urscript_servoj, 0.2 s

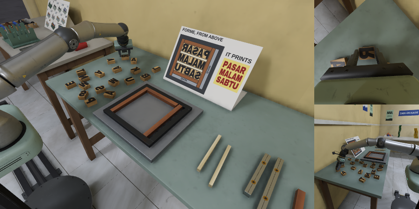R joints -7 72 11 35 12 54 -51, 819 214 36, 28 38 -88, 81 -59 0, 49. Torso joints 485. Base. Camera 113 -730 587, 55 51 -66, 67 -74 -1
servoj([-0.1255, 1.2549, 0.1842, 0.6102, 0.2049, 0.9361, -0.8855])
rq_move(142)
set_torso([0.485])
set_base([0.000, 0.000, 0.0000])

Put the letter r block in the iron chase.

servoj([-0.1269, 1.2164, 0.1710, 0.6153, 0.2026, 0.9733, -0.8376])
rq_move(168)
